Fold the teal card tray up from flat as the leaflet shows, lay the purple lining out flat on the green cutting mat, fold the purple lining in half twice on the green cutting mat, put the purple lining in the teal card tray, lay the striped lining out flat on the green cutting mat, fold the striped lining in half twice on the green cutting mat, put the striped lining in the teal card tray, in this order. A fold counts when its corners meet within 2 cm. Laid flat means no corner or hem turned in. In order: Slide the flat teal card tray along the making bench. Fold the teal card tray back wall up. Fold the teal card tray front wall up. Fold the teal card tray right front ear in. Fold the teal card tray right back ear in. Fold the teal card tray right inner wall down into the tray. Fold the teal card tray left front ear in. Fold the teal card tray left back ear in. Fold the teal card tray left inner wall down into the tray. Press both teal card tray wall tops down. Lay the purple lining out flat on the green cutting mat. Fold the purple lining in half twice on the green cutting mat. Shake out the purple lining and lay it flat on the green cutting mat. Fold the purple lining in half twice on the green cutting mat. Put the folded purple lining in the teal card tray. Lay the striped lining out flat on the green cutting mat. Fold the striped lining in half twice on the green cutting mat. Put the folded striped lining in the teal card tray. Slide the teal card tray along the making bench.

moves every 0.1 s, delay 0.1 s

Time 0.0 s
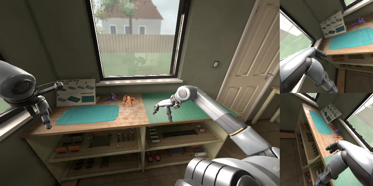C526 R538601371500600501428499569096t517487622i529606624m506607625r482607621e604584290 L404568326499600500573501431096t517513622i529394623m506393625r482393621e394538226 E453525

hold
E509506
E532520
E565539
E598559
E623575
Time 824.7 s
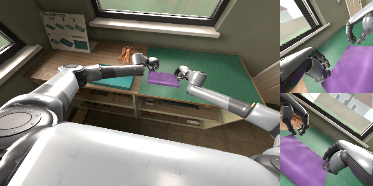C560 R571642366491595531504469595002t517539622i525558623m506558624r486560621e619580253 L532641384530595511434529431009t517466623i525441625m506440624r486440621e430581313 E510560

R498513494506499499500e495519488 L503512498507509497500
R499515497 L502515499504506498500
R500515500501500500500t500497501 L501516499
R500514500 L501515499
R500509499 L501509500
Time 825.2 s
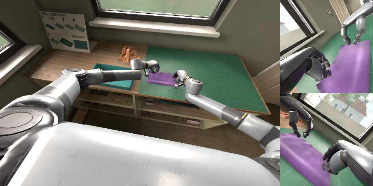C560 R570648364491592538502462592009t516534623i525560625m506560624r486560621e617587250 L533647384535592516427537442009t517466624i525440625m506440624r486440621e431584312 E510560

L500503500
hold
hold
hold
R500501500 L500500500
L501501500
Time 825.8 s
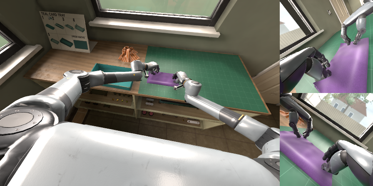C560 R570650364491592538503462592009t516534624i525559625m506560624r486560621e616589249 L533649384535592516427537442009t517466624i525440625m506440624r486440621e432586311 E510560

R500501500 L501502500
R500501501
R500502501 L500501500
L500501500
R500502502500499500500 L499502499500499499500
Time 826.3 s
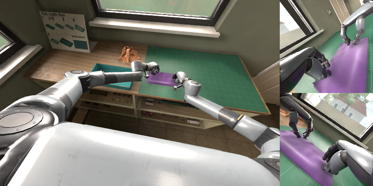C560 R570651365491592538503462592009t517534624i525559625m506560624r486560621e615589249 L534650384535592516427537442009t517466624i525440625m506440624r486440621e433586311 E510560

R500502504500498500500 L497502497500498499500
R500501505500498500500 L496502495500497500500t500501500
R500500505500497500500 L496503495500497501500t500502500
R500500506500497500500 L496503495500497500500
R500500506500497500500 L496503494500497500500t499504500
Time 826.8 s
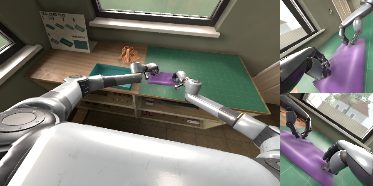C560 R570651367489592538499462592009t517534623i525559625m506560624r486560621e615589251 L532651382535592517430538439006t517463623i525440625m506440624r486440621e431590308 E510560

R499500506500496500500 L496503493500496500500t499505501
R499500506500496500500 L496503492500496500500t499506501
R499500506500496500500t500499500 L495504491500496500500t499507502
R499499506500496500500 L495505491500496500500
R498500507500496500500 L496505490499496500500t500508502
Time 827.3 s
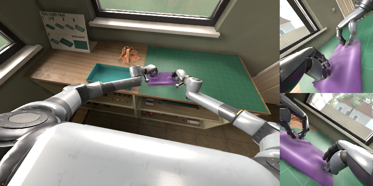C560 R570651370487592537491462592009t517534624i525559625m506560624r486560621e615587255 L530651378534592520435539434005t517462622i525440625m506440624r486440621e428599300 E510560

R497500507500496500500 L496505489499496501500t500510502
R497500507500496500500 L496506489500496501500
R497500507500496500500 L496506488500495500500t499511503
R496501507500496500500 L496506487499495500500t499512503
R495501507500495500500 L496507487499495501500t499513503
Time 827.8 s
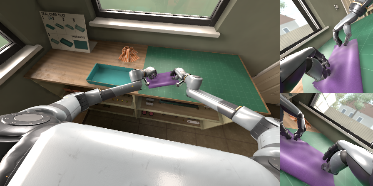C560 R568651374484592536484462591009t517534623i525559625m506560624r486560621e614586259 L528651372532592523441538429005t517462622i525440625m506440624r486440621e426605293 E510560

R494502507500495501500 L496507487500495501500t499514503
R494502507500495500500 L497507486499495500500t499515503
R494501505499495500500 L497508486499495500500t499516503
R494500505499496500500 L497508487499496501500
R496500503500498500500 L498508491499497501500t499517504
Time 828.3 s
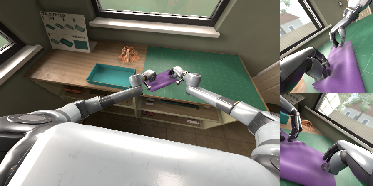C560 R565651376481592534477462590009t517534623i525559625m506560624r486560621e613585263 L526651366530592526447539425006t517462622i525440625m506440624r486440621e426610286 E510560

Lt499517504
Lt499518504
Lt499519503
Lt499520503
hold
Lt499521502
hold
Lt499521502
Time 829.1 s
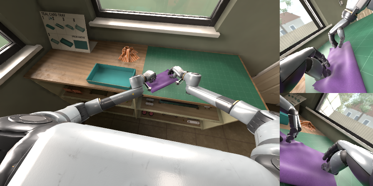C560 R564651377480592534476462589009t517534623i525559625m506560624r486560621e612585264 L526651365530592526448539424007t517464623i525440625m506440624r486440621e426611283 E510560

Lt499521503
Lt499516503r500501500
R500501501 Lt500502501i500503500m500501500r500506500
R500502502 L498508498t500495499i500505499
L498506499m500502500
R500503502 Li500502499r500502500
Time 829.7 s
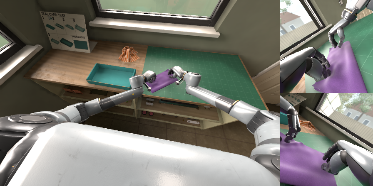C560 R564651377480592534476462589009t517534623i525559625m506560624r486560621e612585264 L526651364529592526448538424003t517462622i524443625m506441624r487444621e426611283 E510560

R500503501500499500500 L500502500t500503501r500502500
R499502502500498500500 L500502498500499500500t499504501i500499500
R498502503500498500500 L500503497t499505502
R496502503500498500500 L500503496500499500500i500499501
R496501502500497500500 L499503496500498500500t500506502
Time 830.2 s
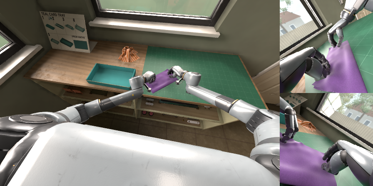C560 R563651378480592533474462589008t517535623i525559625m506560624r486560621e611584265 L525651363529592526449538423000t517459621i524444624m506442624r487447621e426612281 E510560

R496501503500497500500t500498501 L499503495r500501500
R496501503500497500500 L500504494499499500500
R495501503500497500500 L500504493499498500500t499507502i500497500m500498500r500496500
R495501503500497500500 L500504493t499509502r499494499
R494501503500496500500 L500504493500498500500t499511503r499494500
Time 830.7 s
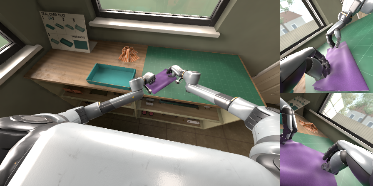C560 R561651379478592532469462587008t517534624i525559625m506560624r486560621e611583267 L525651361528592527451538422000t518458621i524443625m506442624r487448621e426614279 E510560

R494501503500496500500 L500505492500498500500t499513503r500495500
R493500502500496500500 L500505491499498501500t499513503
R493500502500496500500 L500506491499498501500t499515503
R493500503500496500500 L500506491499498500500t499516504
R493501502500497500500t501499500 L500506491499497500500t499516504
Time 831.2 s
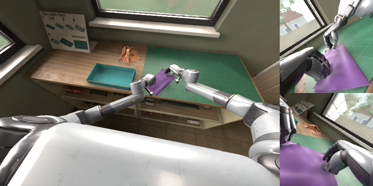C560 R558651380476592531463462585009t517533624i525559625m506560624r486560621e609582270 L525651357527592528454538420003t517460622i525440625m506441624r486440621e427616274 E510560

R493500502500497500500 L500506491t499517504
R493500502500496501500 L501507490499498501500t499517503
R493500502500496501500 L501507490499498501500t499518503
R492501501499496500500t500501500 L500507490499497500500t499518503
R491501501500496500500t499501500 L500507490499497500500t499518503
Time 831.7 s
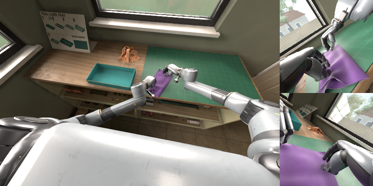C560 R553651381473592529457462582010t517533624i525559625m506560624r486560621e607581274 L526651352526592530457538418007t517463623i525440625m506441624r486440621e428618268 E510560

R491501501500496500500 L501507491t499518503
R492502500500496500500 L501507491499498501500t499518503
R492502500500496500500 L501507491499497501500
R492501500500496500500 L501507491t500518503
R492501500500497500500 L501508491499498500500
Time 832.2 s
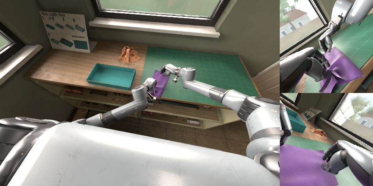C560 R549651381471592527451462578008t516535624i525559625m506560624r486560621e606581276 L526650348525592531461538416009t517466623i525440625m506441624r486440621e429619265 E510560

R492501499500497500500 L501508491499498500500
R493500499500496500500 L501507491499498501500
R493500499500497500500t501498500 L501507492499498501500
R493501500500497500500 L501507493
R493501499500497500500 L501507493499499500500
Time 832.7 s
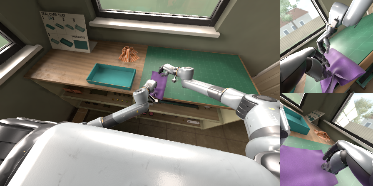C560 R545651380470592525446462575009t517534624i525559625m506560624r486560621e604580277 L526650344523592531464538415011t517468624i525440625m506441624r486440621e431621261 E510560

R494501499500497500500 L501507493499498500500t500514501
R494501499t500499500 L501506493
R496501500499499500500 L501506495
R498501500 L501505497t499512502
Rt499499500 Lt499511502
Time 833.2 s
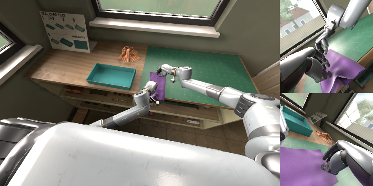C560 R542651379469592523443462573009t517534623i525559625m506560624r486560621e603580279 L527650341523592532466538414013t517470624i525440625m506441624r486440621e431621259 E510560

L500505499t499510502
L500505499t499509502
R500501501
Rt499499501 Lt500508501
Lt500508501
Lt500507501
R501500501 L500503500
R500495501 L500497500t500507501
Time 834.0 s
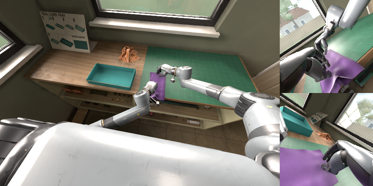C560 R542651379469592523443462573009t517534624i525559625m506560624r486560621e603580279 L527650341523592531466538414012t517469624i525440625m506441624r486440621e431621259 E510560

R500490501 L500492499t499506501
R500487500 L501488499t499503500
R500488498t500501500 L500488499t500494499
R499489497 L500488499t501492498
R499491498 L500492498
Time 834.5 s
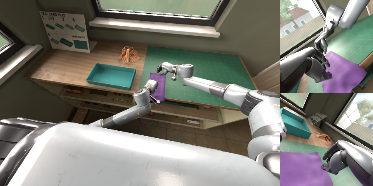C560 R542645379469592523443462573009t516534624i525559625m506560624r486560621e606575279 L527644340523592531466537414013t517470624i525440625m506441624r486440621e431621259 E510560

L500496499
R500499499
hold
hold
hold
Re500496502
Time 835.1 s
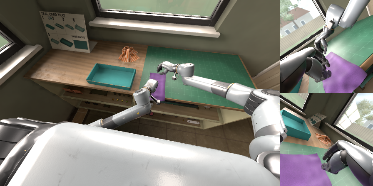C560 R542644378469592523443462573009t516534624i525559625m506560624r486560621e607574279 L527643340523592531466537414010t517467623i525440625m506441624r486440621e431621259 E510560

Re500491504
Re501490504
Re501491504 L500500499
Re500491504
Re500490504
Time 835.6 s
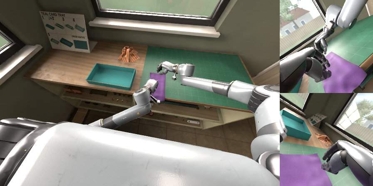C560 R541644378469592523443462573009t516534624i525559625m506560624r486560621e607570280 L527643340523592531466537414010t517467623i525440625m506441624r486440621e431621259 E510560

Re500491504
R500501500e500492504
Re499491504
Re499491504
Re498490505
